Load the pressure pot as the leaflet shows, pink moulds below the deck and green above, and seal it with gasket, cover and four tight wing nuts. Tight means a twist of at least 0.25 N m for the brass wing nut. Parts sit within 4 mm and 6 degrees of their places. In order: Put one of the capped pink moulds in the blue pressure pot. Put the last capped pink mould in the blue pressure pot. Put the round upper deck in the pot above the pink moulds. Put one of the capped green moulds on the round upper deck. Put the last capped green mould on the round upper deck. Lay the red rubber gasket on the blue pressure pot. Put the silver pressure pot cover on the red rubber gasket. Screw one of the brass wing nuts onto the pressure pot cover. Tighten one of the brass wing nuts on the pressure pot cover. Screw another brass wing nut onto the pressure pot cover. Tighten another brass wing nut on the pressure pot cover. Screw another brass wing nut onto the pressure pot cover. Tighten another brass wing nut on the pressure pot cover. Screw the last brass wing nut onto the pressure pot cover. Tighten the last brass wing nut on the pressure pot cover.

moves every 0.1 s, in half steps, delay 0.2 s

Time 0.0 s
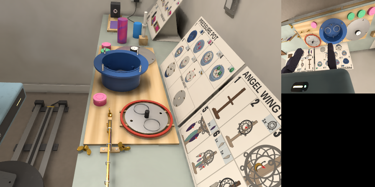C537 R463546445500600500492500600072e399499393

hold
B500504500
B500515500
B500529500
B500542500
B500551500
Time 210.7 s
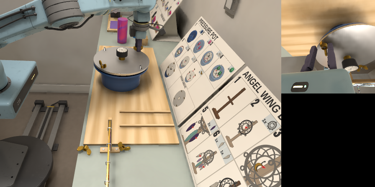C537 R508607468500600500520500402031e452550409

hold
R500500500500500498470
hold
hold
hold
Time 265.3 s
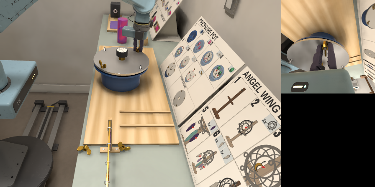C537 R509609470501600500597499478014e438528442

R498500500500512500500
R498500500500522500500
R498500500500526500500
R498500500502526502500
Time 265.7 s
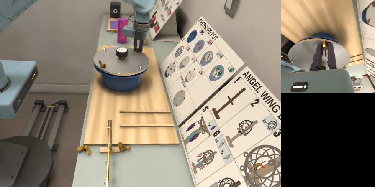C537 R509609470501600500596499473014e438528443

R496500498500528502500
R496500498500528500500
R496500498500526500500
R498500498500526500500
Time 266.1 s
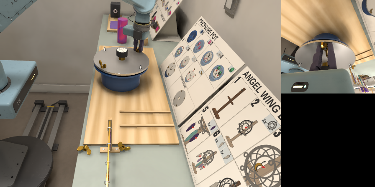C537 R509609469500600500589500454014e437528444

R498498500500526500500
R498498500500526500500
R498498498500526500500
R498498500500526500500
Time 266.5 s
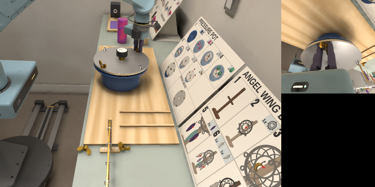C537 R509609469501600500578499437014e436527445

R498498500500526500500
R498498500500528500500
R498498498500528500500
R496498498500526500500
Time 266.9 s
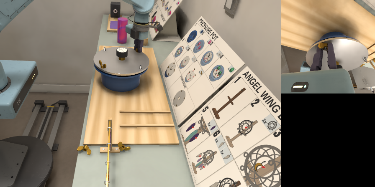C537 R509609469501600500566499425014e436527447

R496498500500528500500
R496498500502528500500
R496498500502528500500
R498500500500528502500e500502500
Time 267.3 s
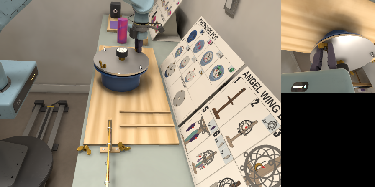C537 R508609469501600499548499412014e435527449

R498500500500528502500
R498500500500528500500
R498500500500528500500
R498498500500526500500
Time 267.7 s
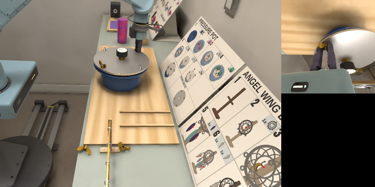C537 R508609468500600500530500405014e435527449

R498498502500518500500
hold
hold
R498498502500512500500e494500519
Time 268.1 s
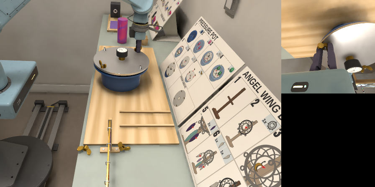C537 R508609468500600500515500401014e434527451

R498498502500520500500
R498498502500516500500e496502520
hold
R500498502
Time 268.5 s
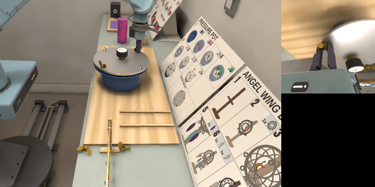C537 R508609468500600499508499400014e433527453

hold
R500498502500506500500
R498498502500514500500e497502512
R498498502502520500500e494502521
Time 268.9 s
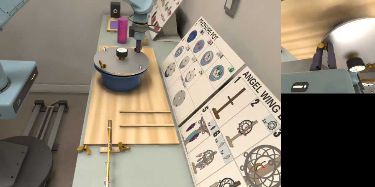C537 R507609468500600499506499400014e433527454

R498498502500516500500
hold
hold
R500498502500504500517
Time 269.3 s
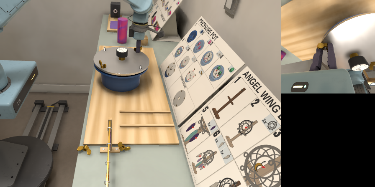C537 R507609468500600499497499400014e432527457

hold
hold
hold
hold
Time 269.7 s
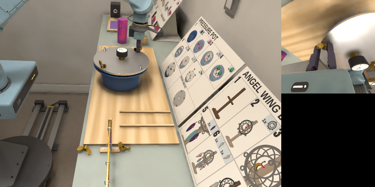C537 R507608468500600499496499400027e432527457

hold
R498498502502498500500
R498494502502496500500e497500506
R498486500500492500500e495498507
R498476498500490500500e494494503
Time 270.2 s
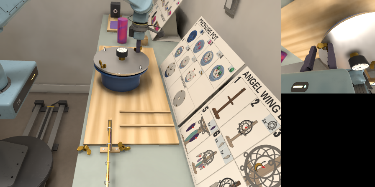C537 R507608468500600500496500400032e432527457

R498464496500486500500
R501458492500482500500
R502460486500478500500
R502460482500476500500
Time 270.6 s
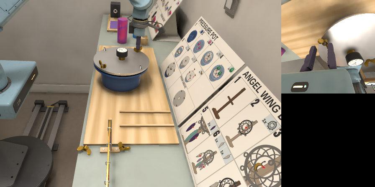C537 R507603468500600500503500400032e430526458

R500466480500472500500
R501472476500468500500
R501480470500466500500
R501484470500464498500
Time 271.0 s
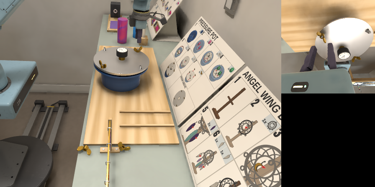C537 R507595465501600500522500402032e429523454

R498488466500464496500
R496492463502464496500
R496498461505466494500
R499500460505466494500
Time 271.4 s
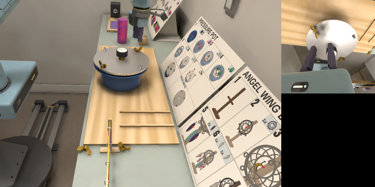C537 R507591458502600501547499412032e428520448

R497502459503464494500
R496504461505464494500
R494502461504466496500
R496500461504466496500
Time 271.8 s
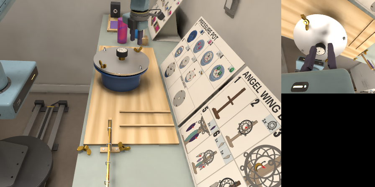C537 R507591449506600504569499428032e426517441

R496500463506466497500
R494498461506464497500
R497500459506464497500
R497502459506464497500
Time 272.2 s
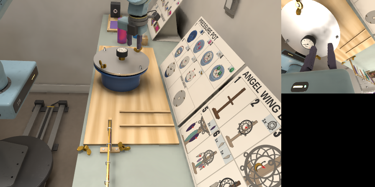C537 R506591441507599510586500448032e425515433

R496500461506466499500
R494500463506466499500
R494500461506464499500
R494500461506464499500
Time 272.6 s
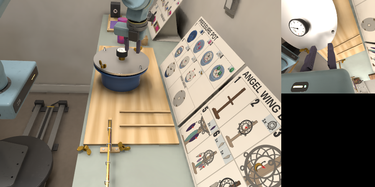C537 R505591432505598517596499473032e425515425

R494500461506466501500
R494500461506466501500
R494502461506464501500
R494502461506464501500
